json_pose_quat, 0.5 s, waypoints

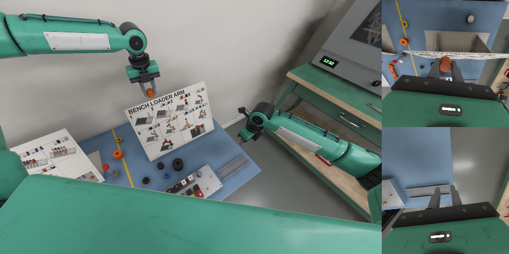R 511 -206 111, 0 0 -100, 68 -73 0, 26. L 574 249 321, 0 -2 -100, 50 -86 2, 29. Base. Camera 128 10 714, 58 8 -81, 14 -99 0
{"right": {"position": [0.511, -0.206, 0.111], "rotation": [0.000, 0.930, 0.367, 0.000], "gripper": 0.026}, "left": {"position": [0.574, 0.249, 0.321], "rotation": [0.009, 0.965, 0.261, -0.001], "gripper": 0.029}, "base": [0.000, 0.000, 0.000]}

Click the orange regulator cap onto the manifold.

{"left": {"position": [0.458, 0.100, 0.236], "rotation": [0.003, 0.970, 0.243, -0.011], "gripper": 0.018}}
